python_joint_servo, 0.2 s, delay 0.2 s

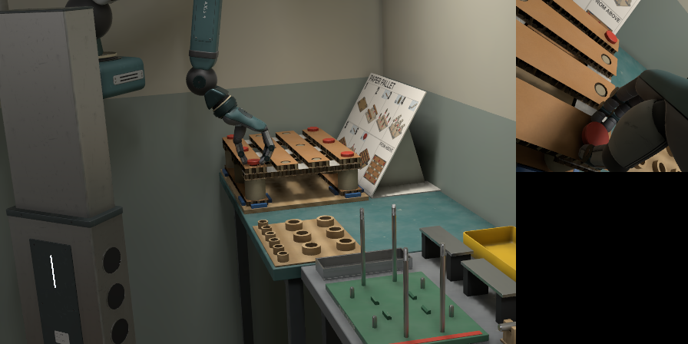R joints 65 50 139 -46 0, 232 -338 116, 0 0 -100, 42 -91 0, 28, tips 15 25 124, 22 67 125, 4 68 125. Torso joints 868. Base. Camera -1341 -1272 563, 83 49 -25, 49 -87 -6
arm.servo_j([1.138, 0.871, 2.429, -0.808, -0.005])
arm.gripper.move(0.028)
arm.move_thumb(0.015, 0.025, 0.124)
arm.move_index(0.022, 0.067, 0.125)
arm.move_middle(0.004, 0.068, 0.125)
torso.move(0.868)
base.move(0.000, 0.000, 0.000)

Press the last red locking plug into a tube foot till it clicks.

arm.servo_j([1.139, 0.836, 2.445, -0.789, -0.006])
arm.gripper.move(0.043)
arm.move_thumb(0.015, 0.016, 0.124)
arm.move_index(0.022, 0.078, 0.125)
arm.move_middle(0.004, 0.077, 0.125)
